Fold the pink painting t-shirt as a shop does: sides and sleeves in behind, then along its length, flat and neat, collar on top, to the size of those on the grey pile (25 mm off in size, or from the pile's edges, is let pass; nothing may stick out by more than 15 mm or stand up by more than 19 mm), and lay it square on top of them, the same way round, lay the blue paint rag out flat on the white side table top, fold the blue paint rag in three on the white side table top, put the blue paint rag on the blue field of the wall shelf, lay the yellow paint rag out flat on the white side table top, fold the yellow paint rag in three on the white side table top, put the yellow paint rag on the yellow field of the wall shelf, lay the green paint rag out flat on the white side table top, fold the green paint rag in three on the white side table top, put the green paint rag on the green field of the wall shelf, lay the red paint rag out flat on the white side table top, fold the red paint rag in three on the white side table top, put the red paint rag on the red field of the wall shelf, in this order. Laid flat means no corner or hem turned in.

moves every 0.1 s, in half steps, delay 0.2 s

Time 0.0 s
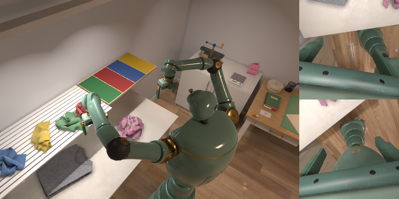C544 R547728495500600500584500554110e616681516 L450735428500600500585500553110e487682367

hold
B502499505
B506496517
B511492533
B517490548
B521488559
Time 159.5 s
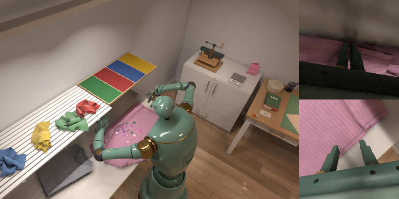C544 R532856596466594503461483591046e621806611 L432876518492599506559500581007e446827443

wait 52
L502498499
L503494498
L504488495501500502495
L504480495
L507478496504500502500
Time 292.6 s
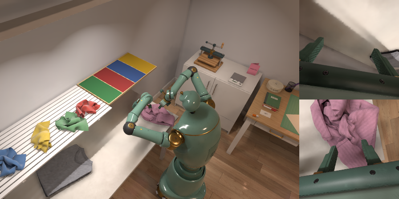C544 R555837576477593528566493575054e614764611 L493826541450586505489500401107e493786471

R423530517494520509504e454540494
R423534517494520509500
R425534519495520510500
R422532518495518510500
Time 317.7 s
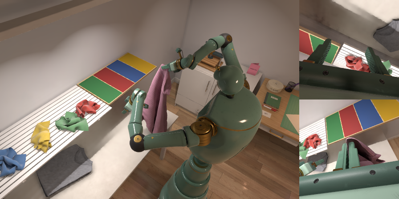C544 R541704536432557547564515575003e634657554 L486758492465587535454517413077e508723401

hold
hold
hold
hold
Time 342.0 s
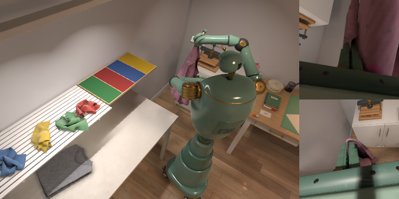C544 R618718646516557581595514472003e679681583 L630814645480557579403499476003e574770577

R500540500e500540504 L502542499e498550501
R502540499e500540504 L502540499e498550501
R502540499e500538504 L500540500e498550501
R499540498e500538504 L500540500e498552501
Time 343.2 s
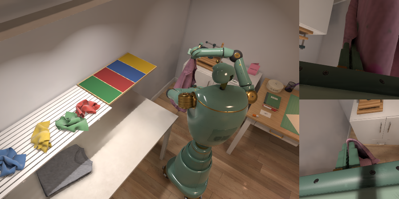C544 R618745646516557581595514472003e680705586 L630841645480557579403499476003e573801578

R501540497e499536506 L499542498e498552501
R502540499e501534506 L500540500e499552503
R502538499e501536506 L502538499e499552503
R500536500e499534506 L502538499e499552503
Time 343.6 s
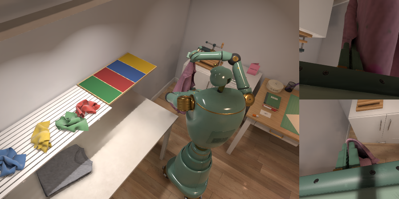C544 R618754646516558580595513472003e680713587 L630850645480557579403499476003e573812578

R499540498e499534506 L499540498498500501500e498554501
R499538498e499534506 L499538498e498554501
R502536499e500532504 L500536500500500500500e498552504
R502540499e500534507 L502542499e499556503
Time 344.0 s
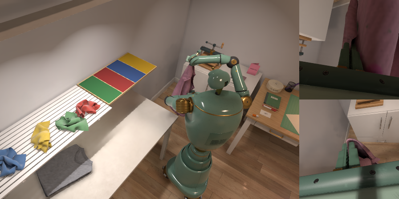C544 R618763646516558580595513472003e680720589 L630859645480558579403499476003e573824579

R502538499e500534507 L500540500e498556501
R499538498e499532506 L500538500e498554501
R501538497e498532504 L501538497e498556501
R501538497e499532503 L502538499e500556500
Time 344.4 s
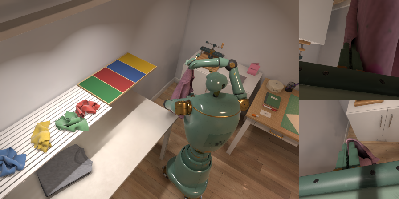C544 R618773646516558580595513472003e680730590 L630869645480558579403499476003e572839579

R501538497e498532504 L500540500e500558500
R501536497e499532503 L500538500e502558499
R501534497e498530501 L500534500e502560499
R501528497e500530500 L502528499e502560499
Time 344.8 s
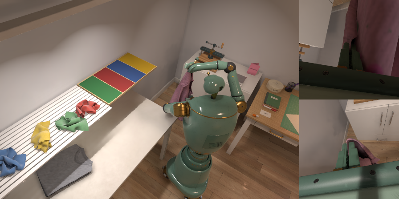C544 R618782646516558580595513472003e680737591 L630878645480558579403499476003e572852579

R501522497502500499500e499524498 L501522497e503552498
R501514497 L499516498e503536493
R500506496 L502508499502500499500e505522492
Re497498492 L502502499
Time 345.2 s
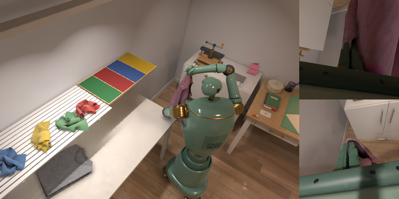C544 R618788646516557580595513472003e680742591 L630884645480558579403499476003e573863579

R500498500e500500500 L500500500500500500500
hold
hold
R499500498
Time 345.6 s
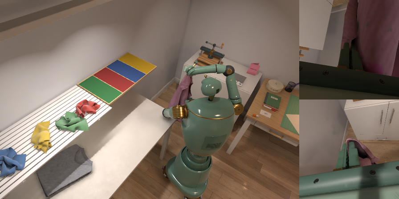C544 R618788645516557580595513472003e680741591 L630883646480557580403499476003e573863579

hold
L500500500
Le496490509
Le492482517
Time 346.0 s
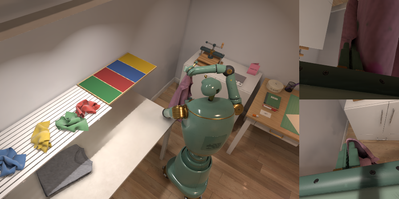C544 R618787645516557580595513472003e680742591 L630883646480557580403499476003e573863579

Le491480520
hold
hold
hold
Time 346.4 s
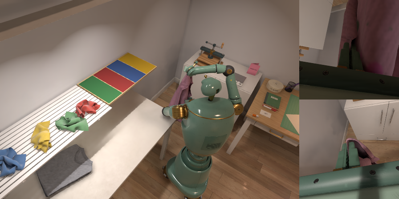C544 R618787645516557580595513472003e680742591 L630883646480557580403499476003e572860582

hold
hold
hold
hold
hold
L500498500
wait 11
Le495484515
Le487460536
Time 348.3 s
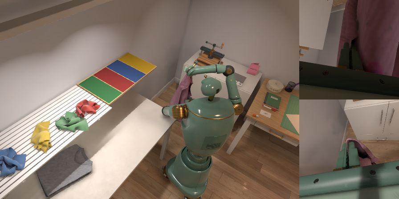C544 R618788645516557580595513472003e680742591 L630883646480557580403499476003e572859582

L502498499e487442548
Le491434550
Le497430549
Le504426547
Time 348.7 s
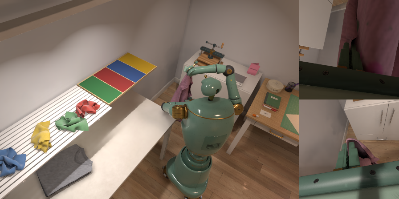C544 R618788645516557580595513472003e680742591 L630883646480557580403499476003e570852588

Le509422544
Le515420540
L499500498e518434529
hold
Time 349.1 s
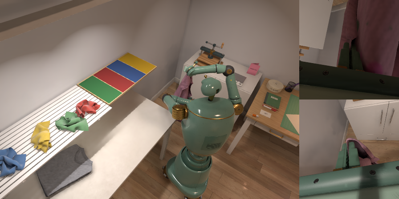C544 R618788645516557580595513472003e680742591 L630883646480557580403499476003e571832601

hold
hold
hold
hold
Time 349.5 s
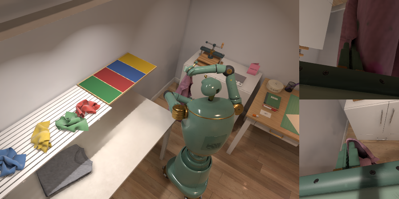C544 R618788645516557580595513472003e680742591 L629883646480557580403499476003e572828602

hold
hold
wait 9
R501502497500498500500 L494500501501496494500
R501506494499496498500e507508515 L488502503503492489500
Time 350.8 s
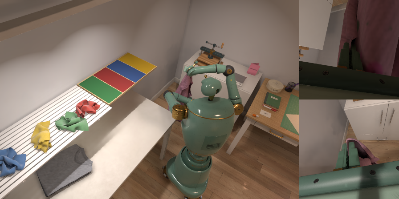C544 R618788645516557580595513472003e680742591 L630883646480557580403499476003e572828602

R500514493495494496500 L481506507504486483500
R500520493492494495500e508514521 L474510511503480479500
R499520491493492497500 L470510512503478475500e477506493
R501518490495492496500 L470510512505480474500
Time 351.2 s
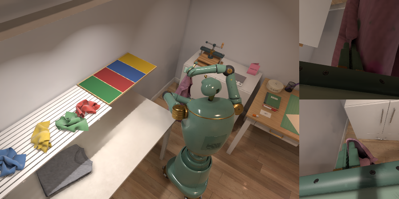C544 R618791644514560579596510475003e681744594 L625884648478558579407511466003e569830601

R501518490494492494500 L473508510506480475500
R499520491494492494500 L473510510506478475500
R499520491492492495500 L472508512506480475500
R501520490492492495500 L471510514503480475500
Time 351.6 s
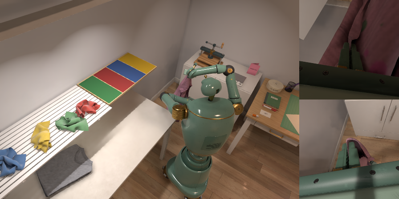C544 R618795642511563577598506481003e683745597 L619887651477559577417530452003e564832599

R501520490492492495500 L469506515503478475500
R501520490494492494500 L466504514506478475500
R500520493494492494500 L465502515506478475500
R500522493492490495500 L464502513506478475500
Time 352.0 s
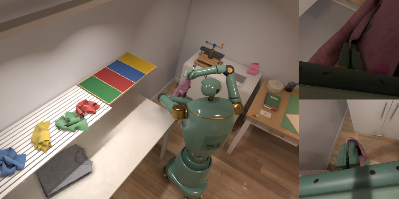C544 R618799641509566574599502486003e684746599 L613888653476561575431544442003e559833597

R501522490492490495500 L464500513507478477500
R501520490494492494500 L465502512507478477500e476498489
R499520491494492494500 L464500513506478475500
R499520491492492495500 L462500514506478475500
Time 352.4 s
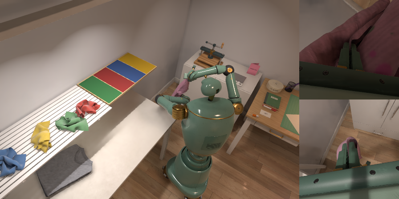C544 R618805639507570571600497494003e685749602 L604889657475562574454559434003e553835593

R499520491492492495500 L466500514504480476500
R501520490494490494500 L467498516506478475500
R501520490494490494500 L465496515507476477500
R501520490493492497500 L462492514507478477500
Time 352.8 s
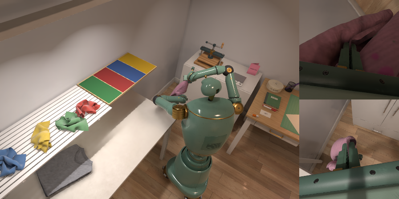C544 R618809638505573568600493500003e685750604 L597889660475564572474568431003e549835591

R502520492493490497500 L460490515507478477500
R502520492494490494500e506518517 L463490516505478478500
R501520490494490494500 L461488517505478478500
R501518490494492494500 L463488516505478478500
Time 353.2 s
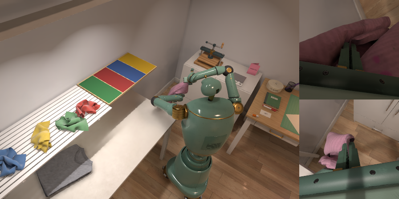C544 R618814636502576565599490508003e686753606 L589888663474565571499574432003e544835588

R502510492 L476492508505486485500
L494496501
hold
hold
